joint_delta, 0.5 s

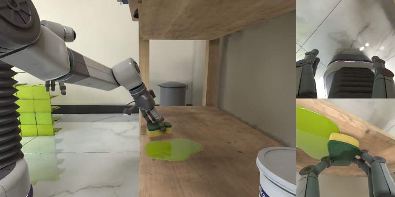R joints 24 23 -29 95 -9 -59 -32, 628 -297 56, 47 -16 -87, 32 95 -1, 41, tips 0 -36 146, 12 25 147, -12 20 147. L joints 72 40 -82 119 -134 87 -12, 407 78 178, 0 0 -100, 0 -100 0, 126, tips 0 75 145, 12 -74 147, -12 -74 147. Torso joints 5. Camera 139 -709 278, 72 67 -18, 69 -73 0

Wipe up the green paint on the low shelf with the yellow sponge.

R503511441485513567431478t500510498i500491498m500495499
